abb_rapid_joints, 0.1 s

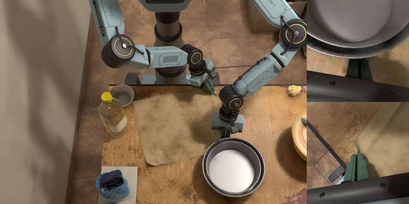R joints 74 -11 -123 94 -140 50 -108, 284 179 17, 24 41 -88, 86 -51 0, 2. L joints 67 43 -102 94 43 -50 66, 510 224 16, 44 -5 -90, -10 -99 0, 3. Torso joints 388. Camera 1078 71 1468, -45 -8 -89, -4 100 -7
T_ROB_R: MoveAbsJ [74.0,-10.9,-122.8,93.8,-140.3,49.8,-107.9], vmax, fine, tool0;
T_ROB_R: g_MoveTo 2.1;
T_ROB_L: MoveAbsJ [66.9,43.5,-101.9,93.7,43.2,-49.8,65.5], vmax, fine, tool0;
T_ROB_L: g_MoveTo 2.5;
Set_torso [387.7];

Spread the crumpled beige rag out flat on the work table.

T_ROB_R: MoveAbsJ [73.1,-12.7,-122.0,92.0,-139.1,50.6,-108.9], vmax, fine, tool0;
T_ROB_R: g_MoveTo 0.0;
T_ROB_L: MoveAbsJ [66.8,45.9,-102.0,96.0,42.9,-49.7,65.4], vmax, fine, tool0;
T_ROB_L: g_MoveTo 5.4;
